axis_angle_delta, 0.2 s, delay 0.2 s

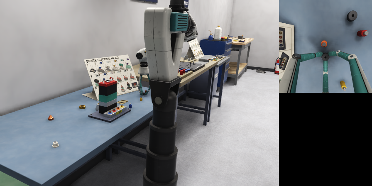R 435 -629 16, 0 -1 -100, -79 61 0, 21, tips 0 -17 200, 15 9 201, -15 9 200. Base. Camera -382 926 548, 46 -84 -29, -87 -49 3

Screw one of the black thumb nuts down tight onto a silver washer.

position: 0.0 0.0 0.0; gripper: 0.4; thumb: 0.0 1.4 -0.5; index: -1.9 -1.1 -0.8; middle: 1.9 -1.1 -0.9
base: 0.0 0.0 0.0
